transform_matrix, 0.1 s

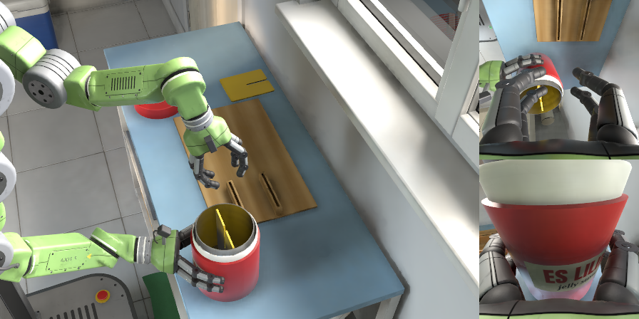R 430 -243 86, 93 -36 -11, -37 -93 0, 126, tips 18 -79 143, 18 75 145, -18 74 146, -18 -79 143. L 482 -148 237, 26 -16 -95, 96 -2 27, 40, tips 18 28 147, 18 -28 146, -18 -28 147, -18 28 147. Base. Camera 213 -939 1169, 25 64 -73, 93 -37 -1
right matrix: 0.102 -0.365 0.925 0.430 -0.040 -0.931 -0.363 -0.243 0.994 0.000 -0.109 0.086; gripper: 0.126; thumb: 0.018 -0.079 0.143; index: 0.018 0.075 0.145; middle: -0.018 0.074 0.146; ring: -0.018 -0.079 0.143
left matrix: 0.062 0.963 0.262 0.482 0.987 -0.021 -0.158 -0.148 -0.147 0.268 -0.952 0.237; gripper: 0.040; thumb: 0.018 0.028 0.147; index: 0.018 -0.028 0.146; middle: -0.018 -0.028 0.147; ring: -0.018 0.028 0.147
base: 0.000 0.000 0.000

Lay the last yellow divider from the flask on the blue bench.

right matrix: 0.102 -0.365 0.925 0.431 -0.040 -0.931 -0.363 -0.244 0.994 0.000 -0.109 0.086; gripper: 0.124; thumb: 0.019 -0.055 0.150; index: 0.018 0.036 0.151; middle: -0.018 0.031 0.152; ring: -0.018 -0.033 0.151
left matrix: 0.067 0.990 0.128 0.465 0.985 -0.045 -0.167 -0.199 -0.159 0.137 -0.978 0.235; ring: -0.018 0.029 0.147
